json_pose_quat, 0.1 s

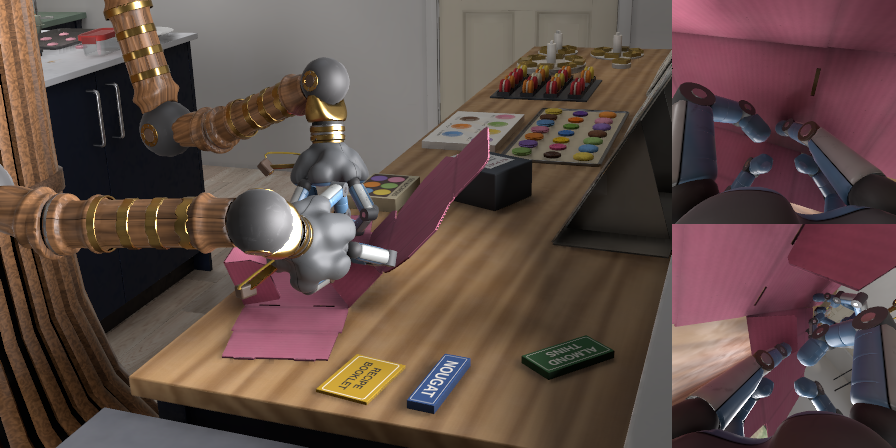R 708 -125 880, 0 87 -50, 1 50 87, 12, tips 0 2 178, 34 0 132, 0 34 133, -34 0 132. L 611 55 816, 11 -26 -96, -90 39 -21, 11, tips 0 -4 174, 35 0 132, 0 -35 132, -34 0 132. Base. Camera 1238 -1339 1411, -38 86 -34, 92 39 -5
{"right": {"position": [0.708, -0.125, 0.880], "rotation": [0.000, 0.004, 0.866, 0.500], "gripper": 0.012, "thumb": [0.000, 0.002, 0.178], "index": [0.034, 0.000, 0.132], "middle": [0.000, 0.034, 0.133], "ring": [-0.034, 0.000, 0.132]}, "left": {"position": [0.611, 0.055, 0.816], "rotation": [0.023, 0.534, -0.833, 0.142], "gripper": 0.011, "thumb": [0.000, -0.004, 0.174], "index": [0.035, 0.000, 0.132], "middle": [0.000, -0.035, 0.132], "ring": [-0.034, 0.000, 0.132]}, "base": [0.000, 0.000, 0.000]}

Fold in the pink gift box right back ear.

{"right": {"position": [0.709, -0.123, 0.879], "rotation": [0.001, 0.004, 0.866, 0.500], "gripper": 0.014, "thumb": [0.000, 0.001, 0.178], "index": [0.034, 0.000, 0.133], "ring": [-0.034, 0.000, 0.133]}, "left": {"position": [0.607, 0.054, 0.803], "rotation": [0.031, 0.535, -0.834, 0.135], "gripper": 0.042, "thumb": [0.000, 0.026, 0.188], "index": [0.034, 0.000, 0.132]}}
